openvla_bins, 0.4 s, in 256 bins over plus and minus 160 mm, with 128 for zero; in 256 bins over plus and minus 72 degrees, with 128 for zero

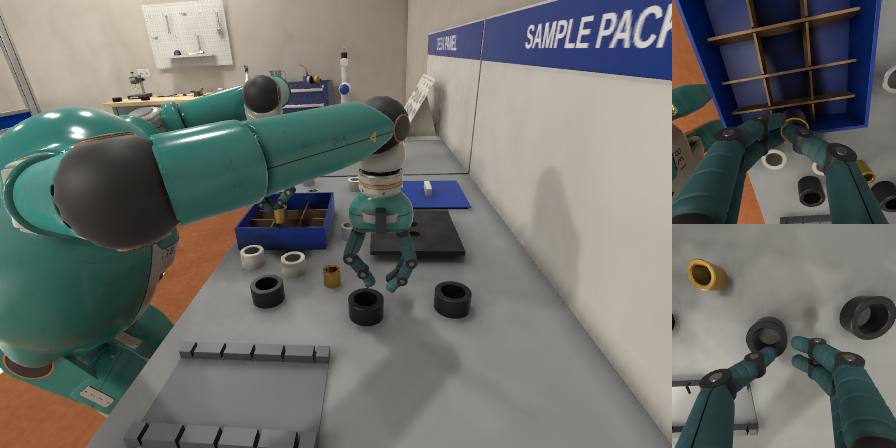R 70 85 559, 6 90 43, 99 -1 -11, 16, tips 0 -17 145, 12 16 147, -12 16 147. L -136 -41 797, 3 90 44, 96 10 -28, 0, tips 0 6 144, 12 -6 146, -12 -6 146. Base. Camera 1247, -5 -90 -43

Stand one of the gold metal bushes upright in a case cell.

129 140 135 128 128 128 36 128 128 128 128 128 128 128 128 128 128 147 132 129 127 129 0 128 128 128 128 128 128 128 128 128 128 128 128
